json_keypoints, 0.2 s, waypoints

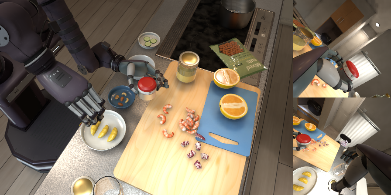R 633 -236 341, 1 0 -100, 100 -7 1, 82, tips 15 -7 140, 21 90 141, 4 91 141, -13 91 136, -27 94 121. L 726 -26 214, 71 -71 0, -71 -71 0, 57, tips 17 0 140, 21 -73 141, 4 -73 142, -13 -114 135, -29 -112 117. Camera 920 -481 874, -23 52 -82, 91 41 0
{"right": {"points": [631.8, -236.7, 460.8, 582.0, -233.0, 340.3, 683.8, -239.9, 341.2], "thumb": [14.9, -6.8, 140.0], "index": [21.1, 90.0, 140.8], "middle": [3.6, 90.6, 140.7], "ring": [-12.5, 91.1, 136.2], "little": [-27.1, 93.7, 120.9]}, "left": {"points": [641.6, 58.5, 214.1, 699.0, -53.7, 214.1, 753.7, 0.9, 214.4], "thumb": [16.9, -0.5, 140.2], "index": [21.5, -73.0, 141.3], "middle": [3.8, -72.6, 141.9], "ring": [-12.6, -113.7, 135.3], "little": [-28.9, -112.4, 117.4]}}

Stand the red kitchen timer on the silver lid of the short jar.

{"right": {"points": [622.2, -258.0, 460.7, 571.2, -256.8, 340.7, 673.2, -259.3, 340.7], "thumb": [15.0, -6.7, 140.0], "index": [21.1, 90.4, 141.0], "middle": [3.6, 91.2, 140.7], "ring": [-12.5, 91.3, 136.2], "little": [-27.1, 93.9, 120.9]}, "left": {"points": [641.5, 58.5, 214.4, 704.2, -48.5, 214.5, 748.4, -4.3, 214.7], "thumb": [17.3, -8.2, 140.5], "index": [21.3, -68.1, 140.9], "middle": [4.0, -66.9, 140.4], "ring": [-12.6, -113.2, 135.2], "little": [-28.9, -113.5, 117.1]}}
